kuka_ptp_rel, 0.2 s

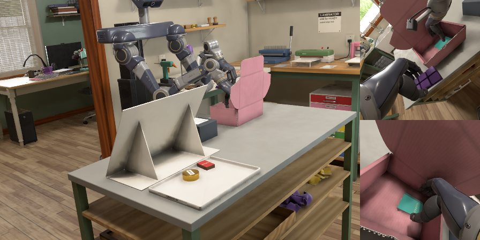R joints -16 44 -11 72 -9 -83 27, 617 -25 918, 0 0 -100, 100 -4 0, 69, tips 15 5 124, 21 89 126, 4 89 125, -13 89 121, -27 89 109. L joints 27 32 -35 121 20 -108 11, 450 159 992, 0 0 -100, -98 20 0, 41, tips 15 -18 124, 21 -74 125, 4 -73 125, -13 -72 121, -27 -69 109. Torso joints 589. Base. Camera 1595 -1577 1385, -63 73 -27, 77 63 -9

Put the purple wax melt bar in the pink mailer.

R: PTP_REL {A1 0.27, A2 0.24, A3 0.14, A4 1.91, A5 0.21, A6 -2.02, A7 -0.71}
R: GRIP(69.3)
L: GRIP(26.2)
